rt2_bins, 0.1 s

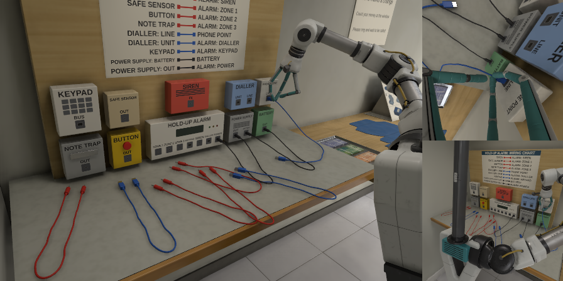R 676 -306 196, 34 -5 -94, 93 -13 34, 6, tips 0 -19 167, 5 2 199, -3 2 197. Base. Camera -26 717 495, 67 -63 -39, -67 -74 5

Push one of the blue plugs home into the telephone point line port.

0 128 128 128 128 128 128 232 128 128 128 129 127 128 128 127 127 128 128 128
